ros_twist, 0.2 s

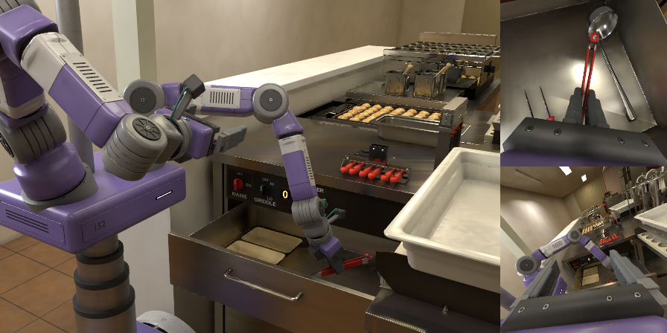R 443 -93 615, -12 99 -7, 96 10 -25, 94. L 504 400 104, 24 43 -87, 87 -49 0, 12. Camera 944 -781 831, -50 80 -33, 85 53 1

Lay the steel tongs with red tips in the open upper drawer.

right_twist: {linear: {x: 0.000, y: 0.000, z: 0.000}, angular: {x: 0.00, y: 0.00, z: 0.00}}
right_gripper: {position: 0.094}
left_twist: {linear: {x: -0.005, y: 0.039, z: -0.117}, angular: {x: 0.02, y: -0.03, z: 0.67}}
left_gripper: {position: 0.007}
